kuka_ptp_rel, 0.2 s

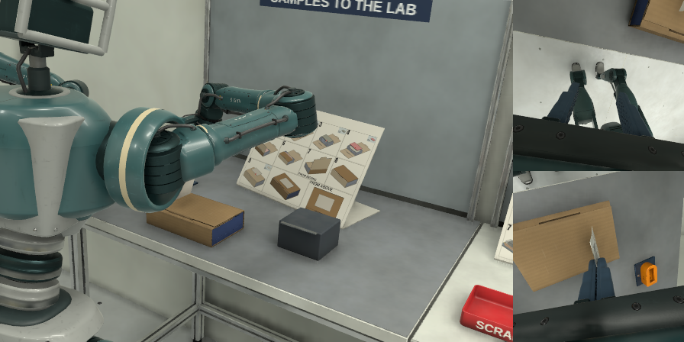R joints 102 34 -102 97 -74 65 -109, 489 -66 168, 7 34 -94, 19 92 34, 0. L joints 120 50 -122 127 -71 61 -125, 342 141 148, -6 -24 -97, -20 -95 25, 55. Torso joints 423. Base. Camera -746 -704 665, 88 33 -34, 36 -93 6

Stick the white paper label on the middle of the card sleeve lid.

R: PTP_REL {A1 -0.86, A2 0.82, A3 -0.69, A4 0.95, A5 -1.31, A6 -1.02, A7 0.30}
L: PTP_REL {A1 0.01, A2 -0.06, A3 0.01, A4 0.01, A5 0.00, A6 -0.01, A7 0.06}
